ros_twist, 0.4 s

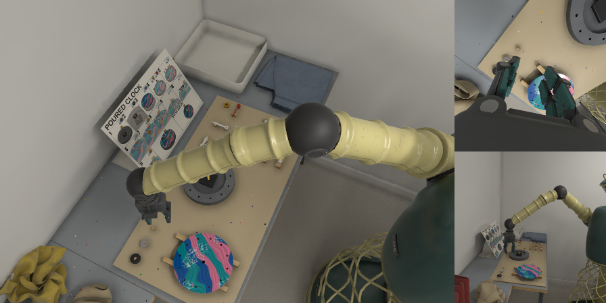R 900 -59 179, -2 -1 -100, -98 -18 2, 49. Base. Camera 616 369 1336, 7 -51 -86, -99 -11 -1

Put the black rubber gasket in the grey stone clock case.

twist: {linear: {x: 0.144, y: 0.167, z: -0.174}, angular: {x: 0.00, y: -0.02, z: -0.41}}
gripper: {position: 0.049}
cmd_vel: {linear: {x: 0.000, y: 0.000}, angular: {z: 0.000}}
